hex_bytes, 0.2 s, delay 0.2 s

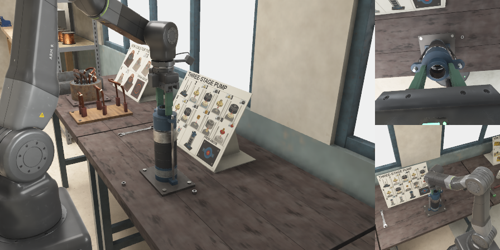R -71 354 1028, 0 100 0, 51 0 -86, 46. Base. Camera 606, 0 37 93, 100 0 0

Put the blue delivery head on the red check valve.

8087F77F1800800800AD1800800800
